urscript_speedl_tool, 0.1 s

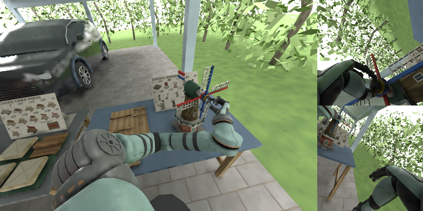R 500 426 -224, -8 91 40, 41 -34 85, 75, tips 13 -4 105, 18 83 105, 4 83 105. L 208 312 384, -39 1 92, -89 26 -38, 5, tips 2 -26 104, 23 -52 106, 6 -37 58. Base. Head 48 36. Camera 667, -6 65 76, 100 9 0

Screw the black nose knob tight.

speedl(in_tool([0.000, 0.000, 0.000, 0.00, 0.00, 0.00]), a=5) # right
rq_move(17) # right
set_thumb([0.000, 0.000, 0.000]) # right
set_index([0.000, 0.000, 0.000]) # right
set_middle([0.000, 0.000, 0.000]) # right
speedl(in_tool([0.000, 0.000, 0.000, 0.00, 0.00, 0.00]), a=5) # left
rq_move(255) # left
set_thumb([-0.036, 0.057, 0.010]) # left
set_index([0.031, -0.047, 0.016]) # left
set_middle([0.000, 0.000, 0.000]) # left
set_base([0.000, 0.000, 0.00])
set_head([0.00, 0.00])
